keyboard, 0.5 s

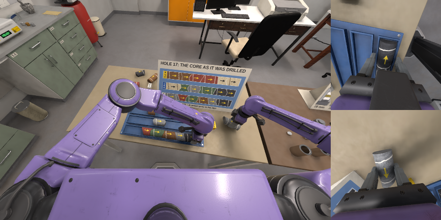R 428 649 295, 0 100 0, -53 0 -85, 46. L 166 643 199, 0 100 0, -16 0 -99, 58. Base. Head 0 59. Camera 694, 0 86 51, 100 0 0

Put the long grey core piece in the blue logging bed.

R> a69 r38 s4 q22 x12 L> a54 r32 w29 e2
